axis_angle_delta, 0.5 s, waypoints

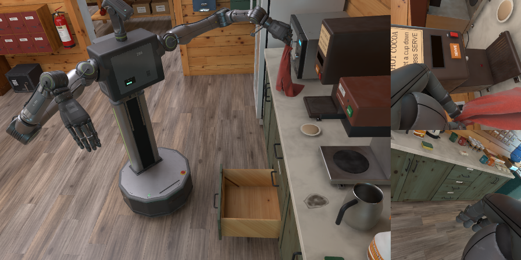R 568 -450 1247, 0 0 -100, 100 0 0, 114, tips 18 -13 147, 25 124 148, 5 125 149, -15 125 145, -33 123 122. L 594 770 1231, 15 70 -70, -98 21 0, 0, tips 15 -44 149, 20 -61 149, 7 -53 75, -12 -51 66, -26 -50 61. Camera 1554 -623 1947, -64 44 -63, 63 77 -10

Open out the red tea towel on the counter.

right rotation: 0.45 -0.69 -0.56 0.1
left position: 0.0 0.0 0.0; thumb: 0.3 -1.7 -0.5; index: 0.3 1.5 -0.5; middle: 0.0 0.1 0.0; ring: 0.0 0.0 0.0; little: 0.1 0.1 0.1
